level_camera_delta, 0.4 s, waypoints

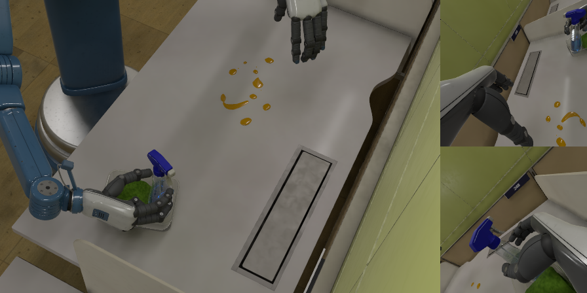R -75 1341 807, 70 23 67, 68 8 -73, 61, tips 21 25 176, 34 106 178, 9 108 178, -14 58 87, -31 56 80. L 272 1184 1213, 0 100 0, -31 0 95, 136, tips 21 15 175, 30 -148 177, 6 -149 178, -18 -150 173, -40 -147 146. Camera 1493, 6 82 57, 100 -7 0

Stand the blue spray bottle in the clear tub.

R446476477500500500531t501483500i500517500m500517500r500499508l500500503 L500500500500500500500
